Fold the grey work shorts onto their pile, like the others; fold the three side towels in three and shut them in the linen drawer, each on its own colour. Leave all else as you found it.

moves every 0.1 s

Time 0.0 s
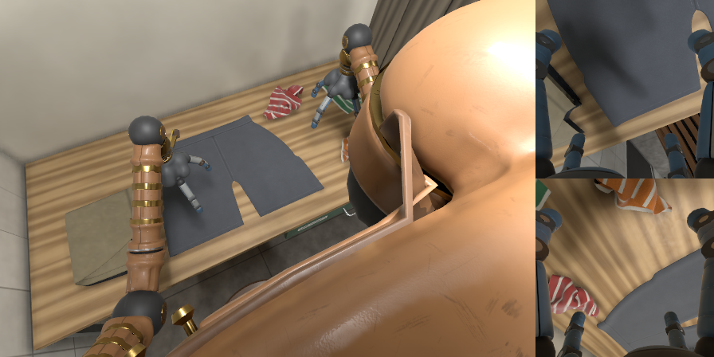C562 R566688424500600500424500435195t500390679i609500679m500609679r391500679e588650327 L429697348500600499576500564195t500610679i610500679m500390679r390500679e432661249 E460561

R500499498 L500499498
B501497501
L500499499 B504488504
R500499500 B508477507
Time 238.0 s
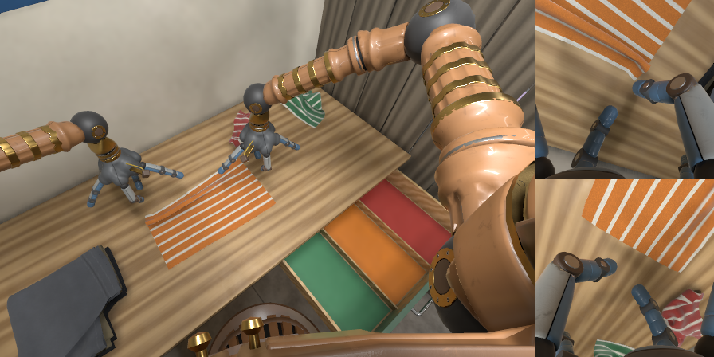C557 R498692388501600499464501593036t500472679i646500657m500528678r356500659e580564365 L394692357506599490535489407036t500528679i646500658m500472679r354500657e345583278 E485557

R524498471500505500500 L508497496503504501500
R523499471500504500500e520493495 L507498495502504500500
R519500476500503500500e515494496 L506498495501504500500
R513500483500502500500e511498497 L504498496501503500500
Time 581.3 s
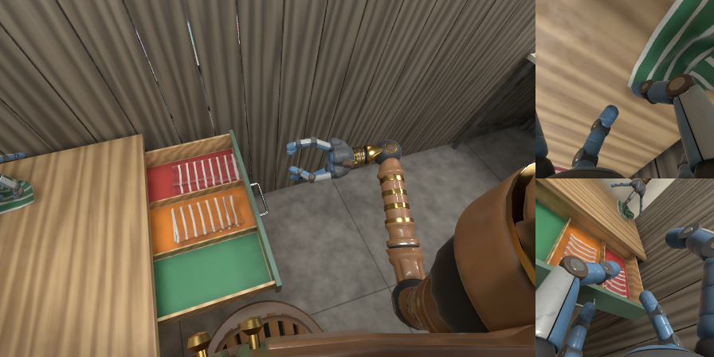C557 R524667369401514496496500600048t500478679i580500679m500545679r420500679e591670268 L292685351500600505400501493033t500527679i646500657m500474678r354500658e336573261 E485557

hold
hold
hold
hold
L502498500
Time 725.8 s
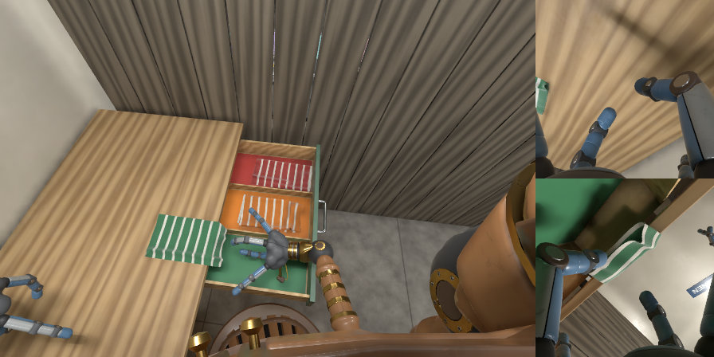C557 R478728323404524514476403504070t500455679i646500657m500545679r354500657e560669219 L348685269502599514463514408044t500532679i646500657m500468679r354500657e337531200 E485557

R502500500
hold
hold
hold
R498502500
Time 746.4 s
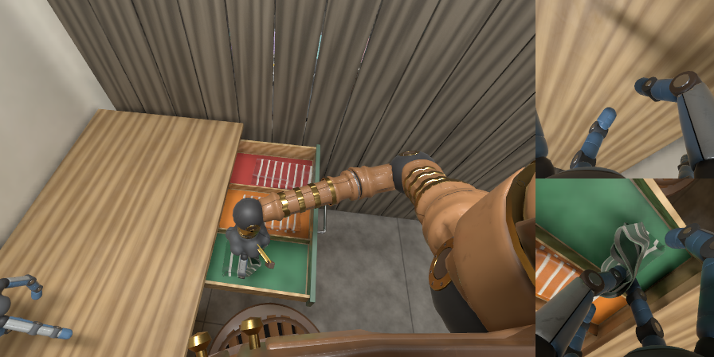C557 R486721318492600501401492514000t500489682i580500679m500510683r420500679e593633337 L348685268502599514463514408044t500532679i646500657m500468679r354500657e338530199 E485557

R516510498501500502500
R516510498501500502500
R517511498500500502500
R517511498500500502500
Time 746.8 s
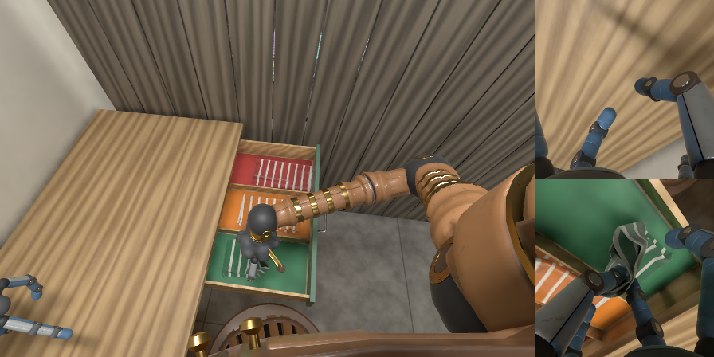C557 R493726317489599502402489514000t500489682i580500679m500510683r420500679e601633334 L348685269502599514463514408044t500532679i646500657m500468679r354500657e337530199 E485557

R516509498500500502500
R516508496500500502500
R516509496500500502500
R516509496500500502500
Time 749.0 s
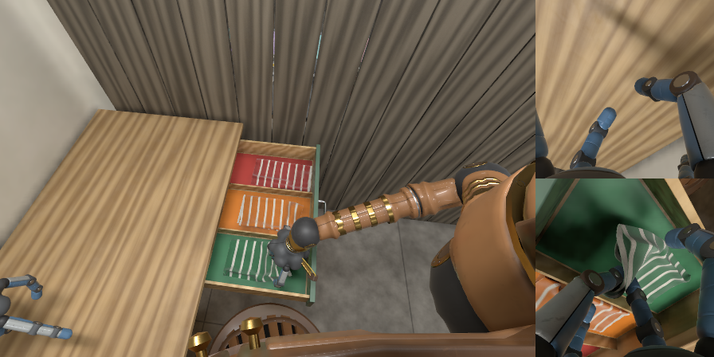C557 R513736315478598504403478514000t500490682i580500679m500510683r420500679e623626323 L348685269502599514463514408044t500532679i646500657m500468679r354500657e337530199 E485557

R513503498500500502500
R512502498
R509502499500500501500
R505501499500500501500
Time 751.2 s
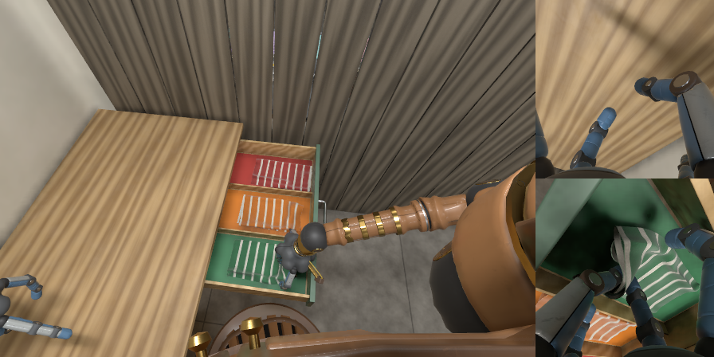C557 R518745315476597503404476514000t500490682i580500679m500510683r420500679e628630313 L348685269502599514463514408044t500532679i646500657m500468679r354500657e337530199 E485557

hold
hold
hold
hold
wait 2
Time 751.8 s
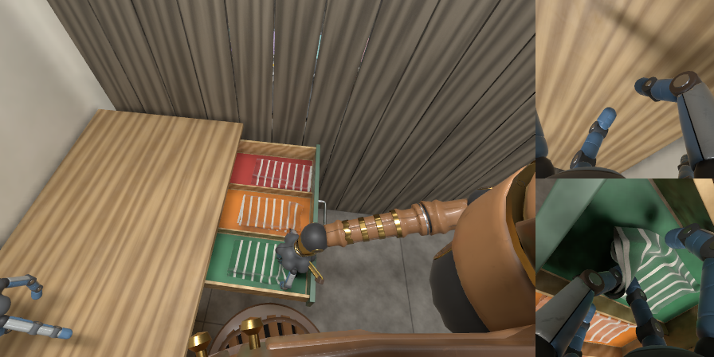C557 R519745315476597503404476514000t500490682i580500679m500510683r420500679e629631311 L348685269502599514463514408044t500532679i646500657m500468679r354500657e337531199 E485557

R503499499e503503493
R505499499e506506485
R506500499500501500500e507508479
R507500499e507510475
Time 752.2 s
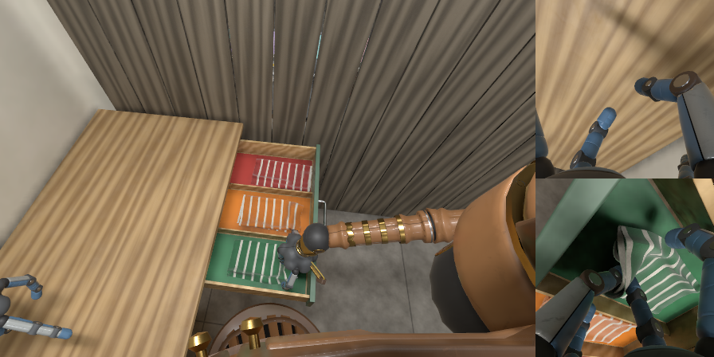C557 R521745315476597504404476515000t500490682i580500679m500510683r420500679e631633305 L348685269502599514463514408044t500532679i646500657m500468679r354500657e337530199 E485557

R506500499e506509476
R505499499e504507480
R506499499500500499500e503505485
R506499499e502504489
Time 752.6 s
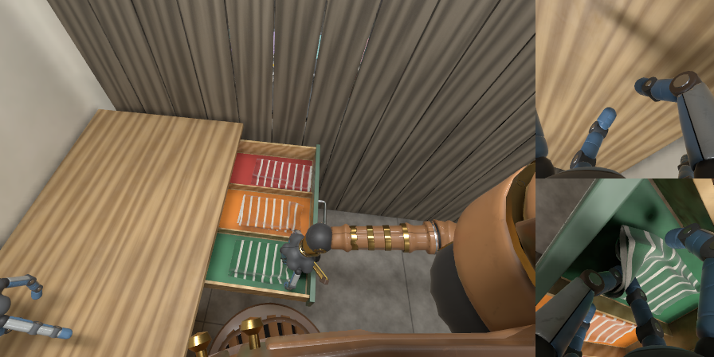C557 R523745315477597503404477514000t500490682i580500679m500510683r420500679e633636296 L348685269502599514463514408044t500532679i646500657m500468679r354500657e337531199 E485557

R505499499500500499500e502504490
R505499500e501504490
Re500502494
R502500499
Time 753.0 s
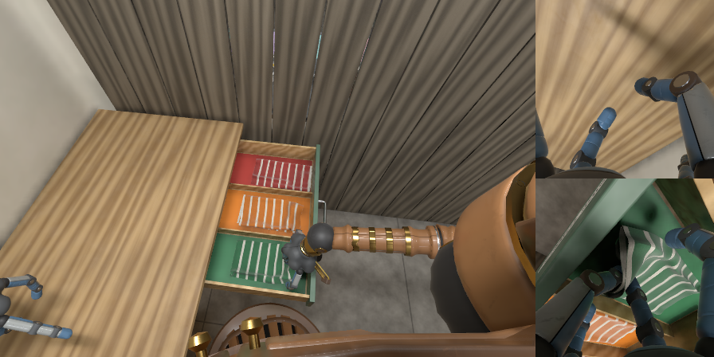C557 R524745315478597503404477514000t500490682i580500679m500510683r420500679e634637292 L348685269502599514463514408044t500532679i646500657m500468679r354500657e337531199 E485557

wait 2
R501499500
Rt500508495m500487493
Rt500497500m500503501
hold
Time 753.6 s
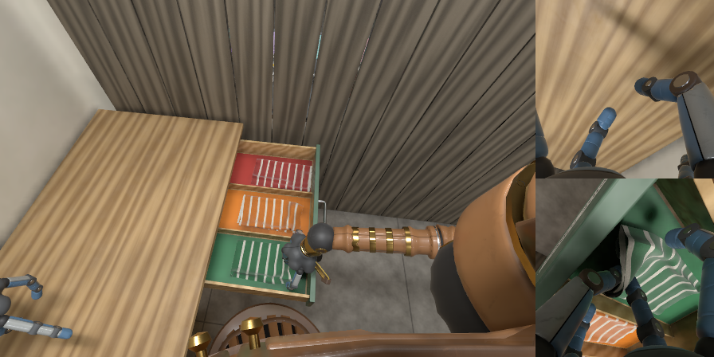C557 R524745315478597503404478514001t500489681i580500679m500510683r420500679e634637292 L348685269502599514463514408044t500532679i646500657m500468679r354500657e337531199 E485557

Rt500497500
Rt500497500m500503501
Rt500497500m500503501
Rt500497500m500503501
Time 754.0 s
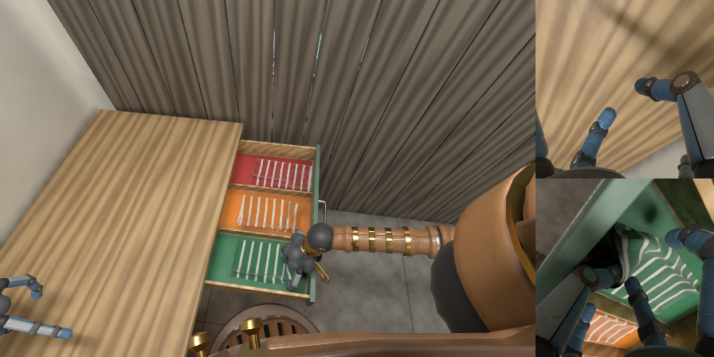C557 R524745315478597503404478514007t500487681i580500679m500514685r420500679e634637292 L348685269502599514463514408044t500532679i646500657m500468679r354500657e337531199 E485557

Rt500497500m500503501
Rt500498500m500503501
Rt500498499m500503501
Rm500503501
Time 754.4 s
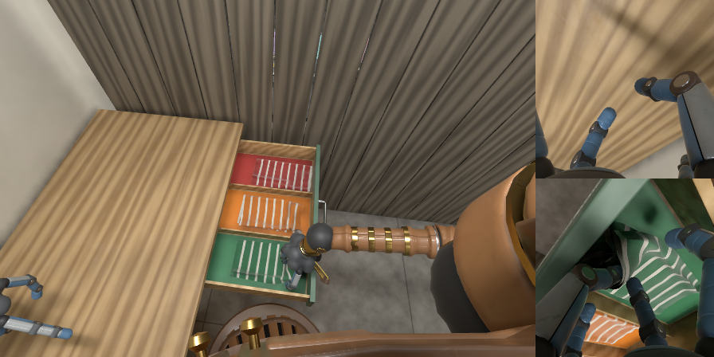C557 R524745315478598503404478514009t500488679i580500679m500517686r420500679e634638292 L348685269502599514463514408044t500532679i646500657m500468679r354500657e337531199 E485557

Rt500498499m500503501
Rt500498499m500503501
Rt500498499m500503501
Rt500498499m500503501
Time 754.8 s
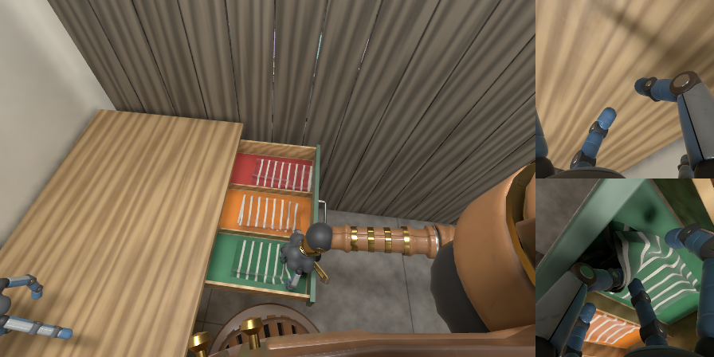C557 R524745315478598503404478514009t500491675i580500679m500520687r420500679e634638292 L348685269502599514463514408044t500532679i646500657m500468679r354500657e337531199 E485557

Rt500498499m500503501
Rt500496500
Rt500495501m500503500
Rm500503501
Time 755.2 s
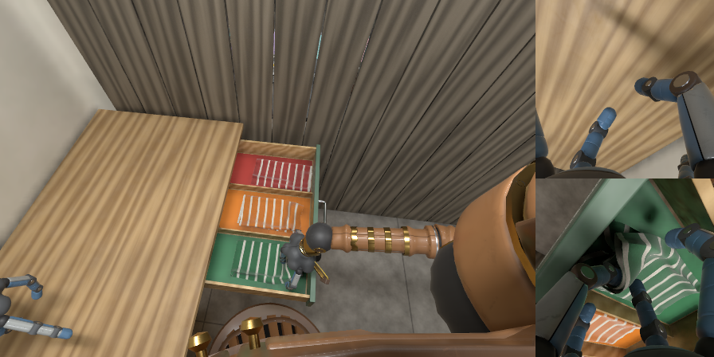C557 R524745315478598503404478514011t500492673i580500679m500523688r420500679e634638292 L348685269502599514463514408044t500532679i646500657m500468679r354500657e337531199 E485557

Rt500495502
Rm500503500
Rm500503501
Rm500503500
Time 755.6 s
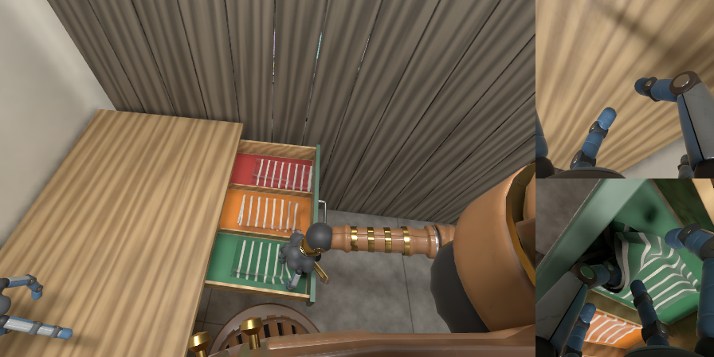C557 R524745315478598503403478514016t500491673i580500679m500527689r420500679e634638292 L348685269502599514463514408044t500532679i646500657m500468679r354500657e337531199 E485557

Rm500503500
Rm500503501
Rm500503501
Rm500503501
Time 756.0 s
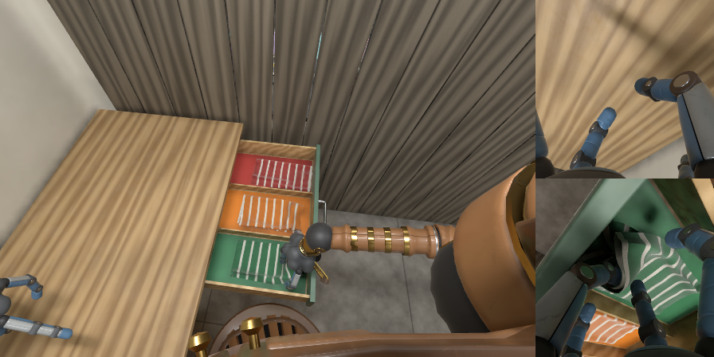C557 R524745315478598503403478514016t500491673i580500679m500527689r420500679e634638292 L348685269502599514463514408044t500532679i646500657m500468679r354500657e337531199 E485557

Rm500503501
hold
Rm500503501
hold
hold
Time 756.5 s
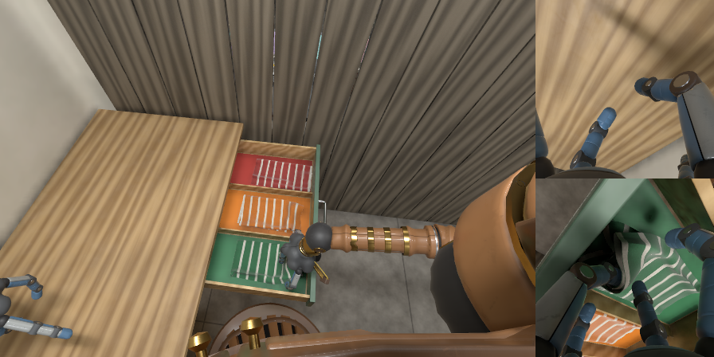C557 R524745315478598503403478514019t500491673i580500679m500530690r420500679e634638292 L348685269502599514463514408044t500532679i646500657m500468679r354500657e337531199 E485557

R505498499t500495501m500503500
R505495499
R504491499m500503500
R502488500t500495501m500503500
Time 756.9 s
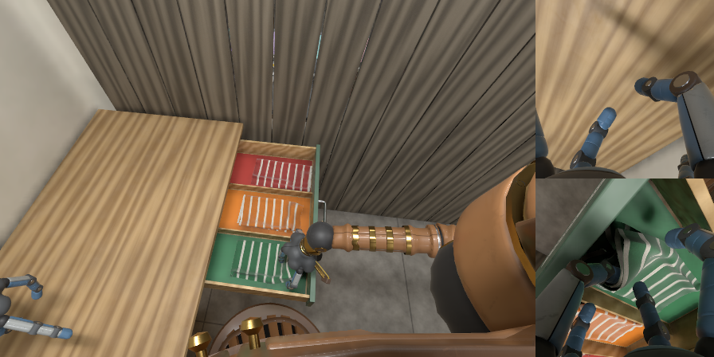C557 R524742315478598503403478515025t500487674i580500679m500532690r420500679e635637292 L348685269502599514463514408044t500532679i646500657m500468679r354500657e337531199 E485557

R500486499t500495501m500503500
R499485499m500503500
R499485499t500497502m500503500
R500485499t500496504m500503500
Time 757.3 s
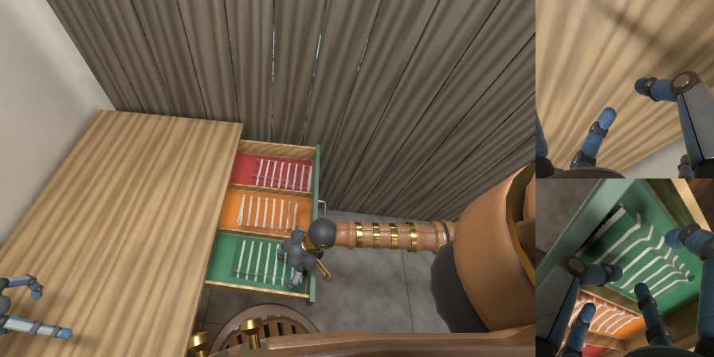C557 R524736315478597503404478514034t500482675i580500679m500535690r420500679e636634293 L348685269502599514463514408044t500532679i646500657m500468679r354500657e337531199 E485557

R500485500t500497503m500503500e503497500
R501485500t500497502m500503500e502498500
R500485499m500503500
R500486499m500503500
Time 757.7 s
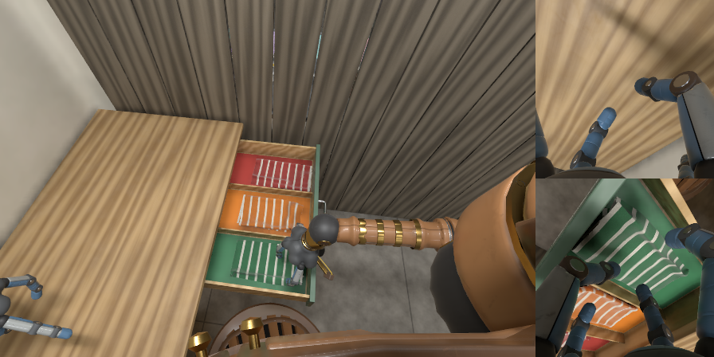C557 R523729315478597504404478515041t500478679i580500679m500538689r420500679e638633293 L348685269502599514463514408044t500532679i646500657m500468679r354500657e337530199 E485557

R500489500m500503500
R500492500m500503500
R501495500m500503500
Rm500503500
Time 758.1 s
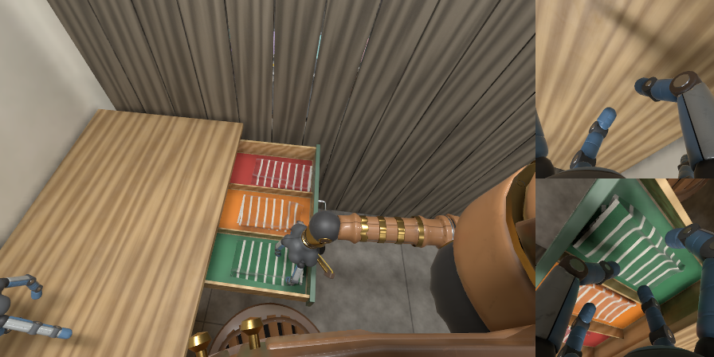C557 R523725315478597504404478515044t500478679i580500679m500542689r420500679e638632294 L348685269502599514463514408044t500532679i646500657m500468679r354500657e337530199 E485557

Rm500503500
Rm500503500
Rm500503500
R503494503m500503500
R505487508500500501500m500503500
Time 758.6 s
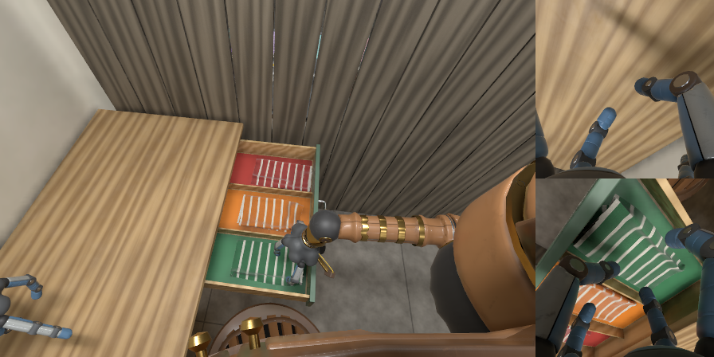C557 R523724316478597504404478514049t500478679i580500679m500546689r420500679e639631294 L348685269502599514463514408044t500532679i646500657m500468679r354500657e337530199 E485557

R507480514500499502500m500503500
R509476519501499503500m500503499
R514480523501500505500m500503499e516479497
R519489525501500507500e519477492
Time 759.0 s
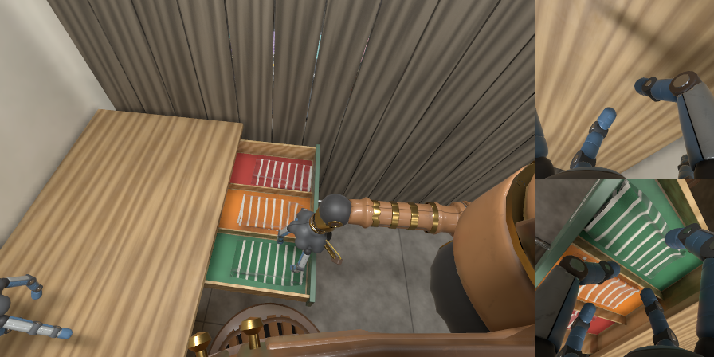C557 R527715324473596504405473514052t500478679i580500679m500549689r420500679e644623295 L348685269502599514463514408044t500532679i646500657m500468679r354500657e337530199 E485557

R525496525501500507500m500503499e521474490
R529499524501500507500m500503499
R531499521501500508500
R532499519501500507500m500503499
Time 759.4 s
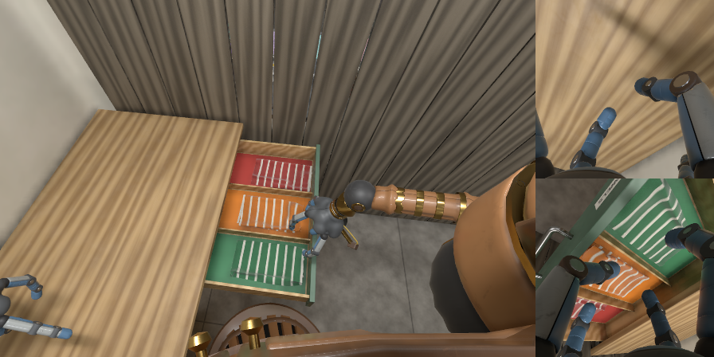C557 R539714335463593505408463513055t500478679i580500679m500552688r420500679e653611291 L348685269502599514463514408044t500532679i646500657m500468679r354500657e337530199 E485557

R533500518501500506500m500503499
R533501518501500507500
R532500518501500507500m500503499
R532499518501500507500m500502499e509476498
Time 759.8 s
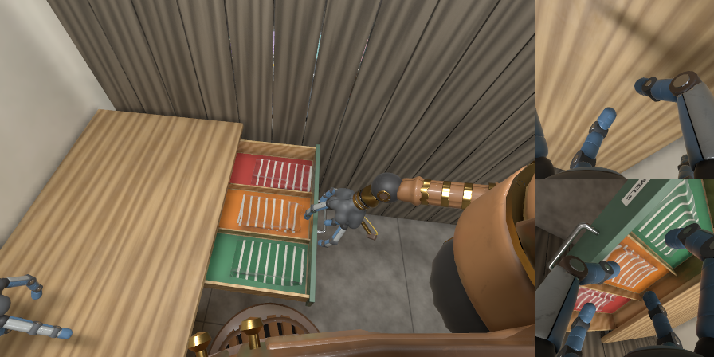C557 R552714343454589506412454512058t500478679i580500679m500555686r420500679e659597290 L348685269502599514463514408044t500532679i646500657m500468679r354500657e337531199 E485557

R532503518501500508500m500500499e506484496
R532508519501500508500m500498499e504496491
R531512518502500508500e501513481
R529515517502500508500m500497499e498528474
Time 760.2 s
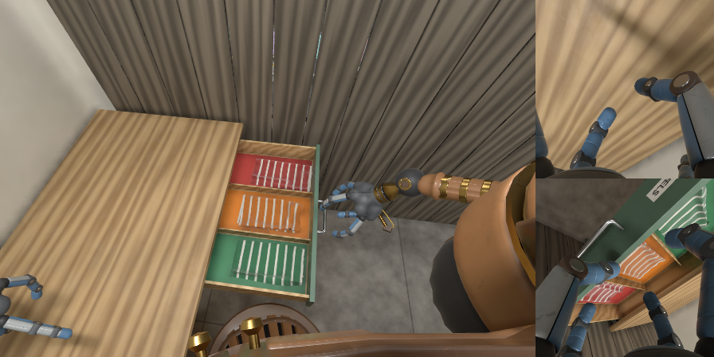C557 R566717352444582508418443511057t500478679i580500679m500554685r420500679e661596284 L348685269502599514463514408044t500532679i646500657m500468679r354500657e337531199 E485557

R526522515501500508500e492539473
R523528515501500509500m500498499e486546478
R515532512502501508500m500498499e482546485
R507535509502501506500m500498499e480542493
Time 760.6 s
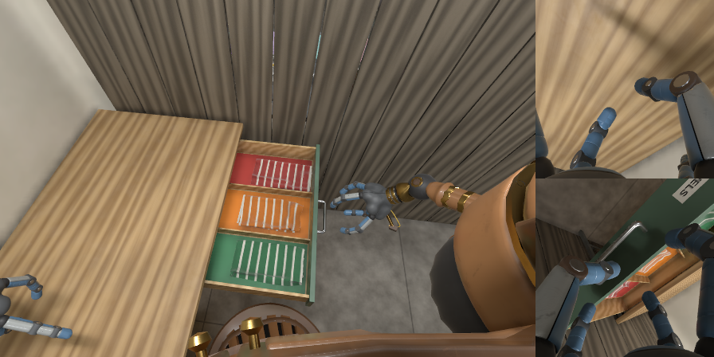C557 R576728359433574509427433511054t500478679i580500679m500552684r420500679e655615275 L348685269502599514463514408044t500532679i646500657m500468679r354500657e336530199 E485557

R501529505501500504500m500498499e482531499
R497520502501500502500m500498499e487519502
R497511500m500498499e494509502
Rm500498499
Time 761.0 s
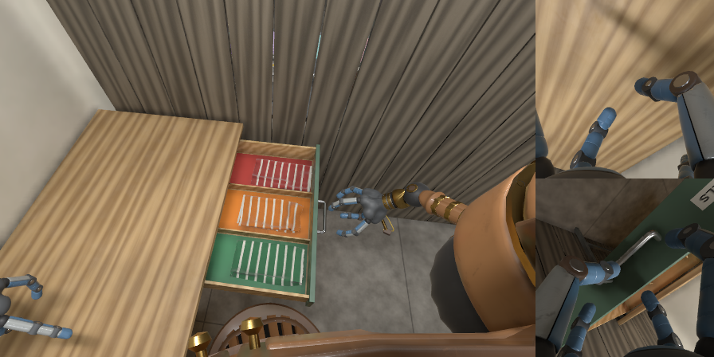C557 R575738360430571510430429510052t500478679i580500679m500549683r420500679e649625274 L348685269502599514463514408044t500532679i646500657m500468679r354500657e337531199 E485557

Rm500498499
Rm500498499
Rt500499500i518500500m500489497r482500500
R499501499i566500478m500484497r434500479
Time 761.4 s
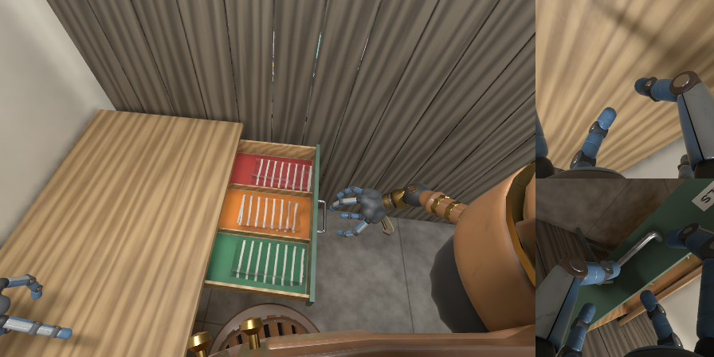C557 R575738360430571510430430510048t500477679i584500680m500545681r416500679e649625274 L348685269502599514463514408044t500532679i646500657m500468679r354500657e337530199 E485557

R497503499m500482498
R495504500m500485499
R493505500t500502499i511500492m500497498
R492506500t500500501i503500498m500498499
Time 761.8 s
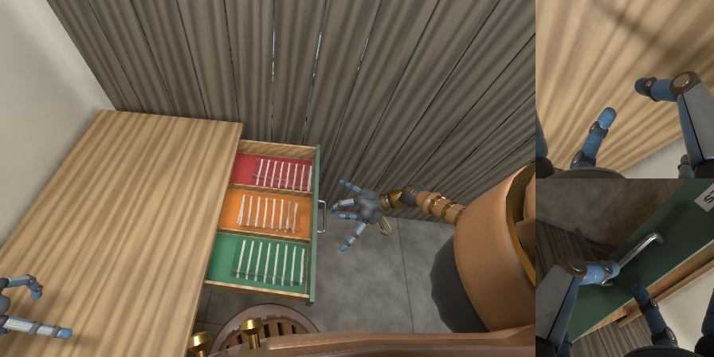C557 R573740361430571510430430510030t500477678i645500658m500527679r355500658e648626275 L348685269502599514463514408044t500532679i646500657m500468679r354500657e337530199 E485557

R492507500t500501500m500498499
R492507501t500503498i497500502m500491498r502500502
R491507501t500507496i494500505m500487495r508500506
R491507500t500498501i501500499m500502501r499500499
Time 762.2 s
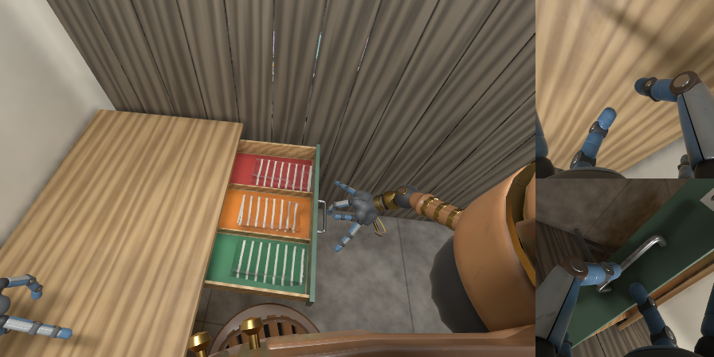C557 R569743361430571510430430510019t500481677i643500660m500520676r357500660e646629277 L348685269502599514463514408044t500532679i646500657m500468679r354500657e337530199 E485557

R492507499t500497502m500504502r497500497
R494505499t500501500i500501500m500499500r498500499
R496503500t500499500i501500499m500502501r498500498
R498502500t500498501i501500499m500501502r499500499
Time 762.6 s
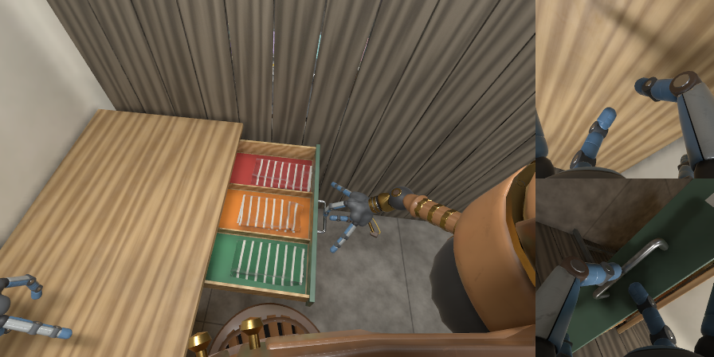C557 R566746361430571510430430510021t500480677i644500659m500521677r355500658e644631278 L348685269502599514463514408044t500532679i646500657m500468679r354500657e337530199 E485557

Rm500502502
hold
R500499499r497500497
hold
Rr497500497
R500500499r497500497
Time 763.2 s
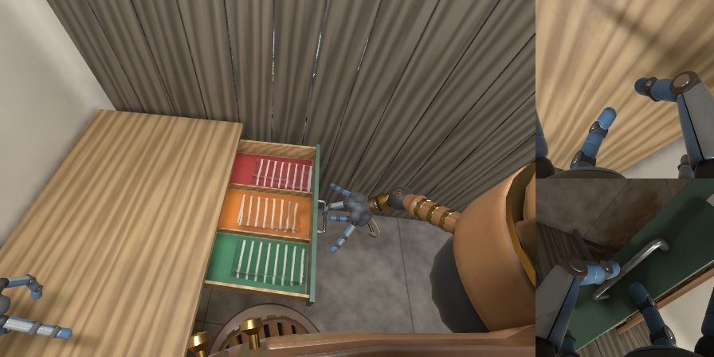C557 R566746361430571510430430510026t500477679i646500658m500523679r359500662e644632278 L348685269502599514463514408044t500532679i646500657m500468679r354500657e337530199 E485557

R499502500r497500497
R497503500r497500497e497501505
R496504500r497500497e497501505
R497504500r497500497
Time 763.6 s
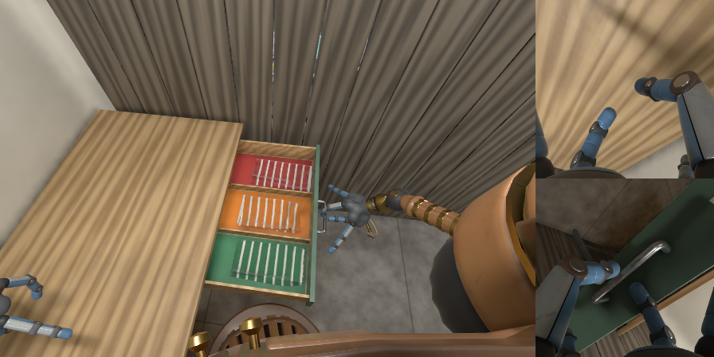C557 R564748361430571510430430510026t500477679i646500658m500523679r361500664e643632279 L348685269502599514463514408044t500532679i646500657m500468679r354500657e337531199 E485557

R497504500r497500497
R498503501
R497503500500500501500r495500496
R497504500
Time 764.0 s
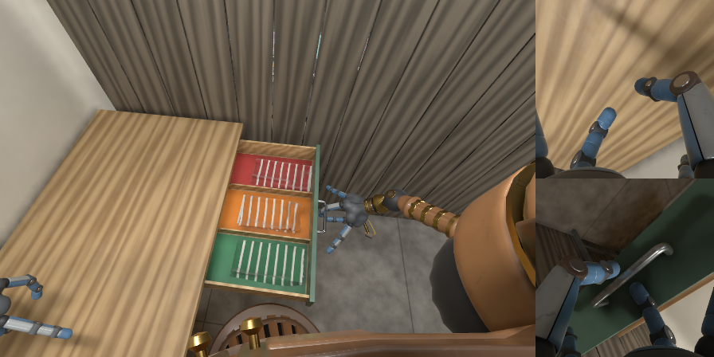C557 R563750362430570510430429510026t500477679i646500658m500523679r361500664e641634279 L348685269502599514463514408044t500532679i646500657m500468679r354500657e337531199 E485557

R497504500r494500495
R497504500r495500496
R498503500r495500496
hold
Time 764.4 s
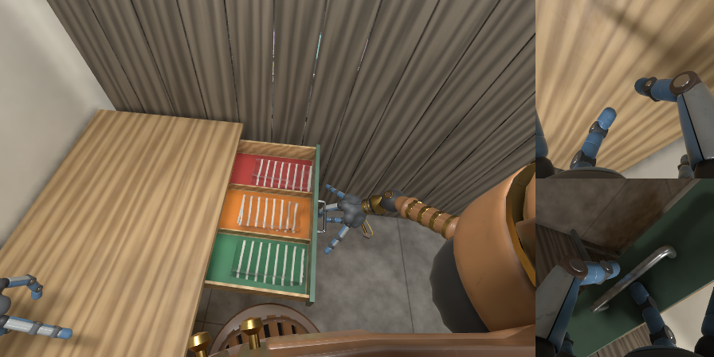C557 R561751362430570510430429510026t500477679i646500658m500523679r356500659e640636280 L348685269502599514463514408044t500532679i646500657m500468679r354500657e337531199 E485557

hold
Rt500503500m500498500
Rt500505500m500495500
Rt500506500m500495500
Rt500506500m500494500
Rt500506500m500494500
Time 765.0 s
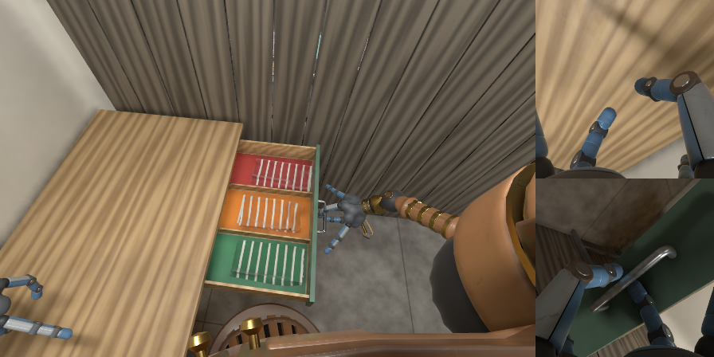C557 R561751362430570510430429510015t500484679i646500658m500518679r356500659e640636280 L348685269502599514463514408044t500532679i646500657m500468679r354500657e337531199 E485557

Rt500506500m500494500
Rt500506499m500494499
Rt500501499m500494499
Rm500494499
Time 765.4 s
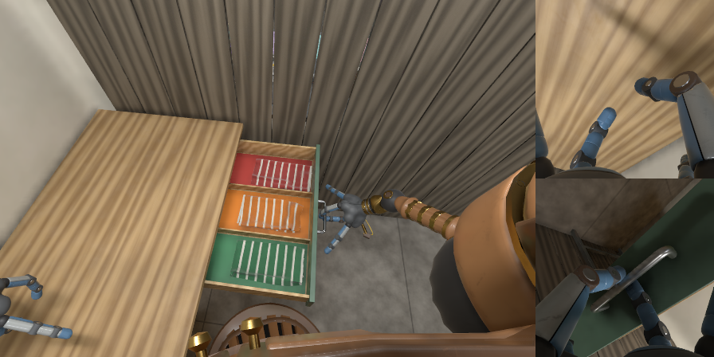C557 R561752362430570510430429510004t500488679i646500658m500511679r356500659e640636280 L348685269502599514463514408044t500532679i646500657m500468679r354500657e337531199 E485557

Rt500505497m500495497
Rt500514493i495500504m500485490r501500501
R501499499t500522487i492500506m500475481r505500504
Rt500523485i492500506m500471478r509500507
Ri492500506r508500507
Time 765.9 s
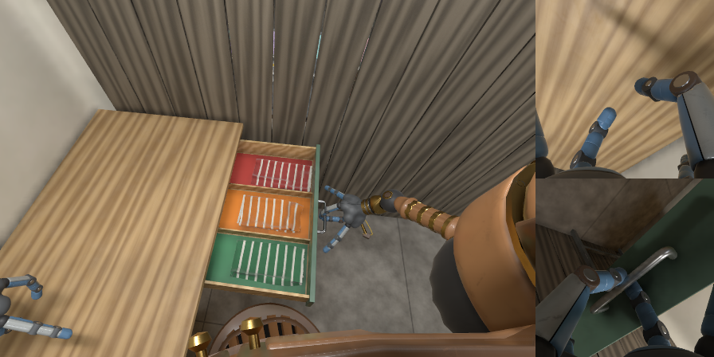C557 R561752362430570510430429510000t500491678i639500663m500509677r361500664e639636280 L348685269502599514463514408044t500532679i646500657m500468679r354500657e337531199 E485557

R501497499i492500506r508500506
R499497500i492500505r508500506
R496496500i492500505r505500503
R494496500i492500505r501500500
